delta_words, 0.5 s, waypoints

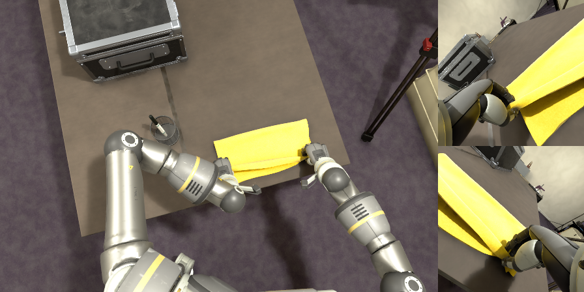R 279 1163 209, -1 100 4, -22 -4 98, 6, tips 13 29 105, 20 48 106, 5 48 106, -8 34 54, -18 33 48. L 9 1132 160, -1 100 4, 27 4 -96, 1, tips 14 -36 102, 19 -50 105, 5 -49 104, -8 -36 47, -18 -35 43. Camera 1181, -1 98 21, 100 1 0

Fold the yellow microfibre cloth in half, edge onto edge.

R right 3 down 2 near 10 tipaway 2 tipleft 1 open 9t500495498i499507498m500508498r500500501l500500501 L right 0 close 1t500488495i499509497m500508496r500501500l501501500
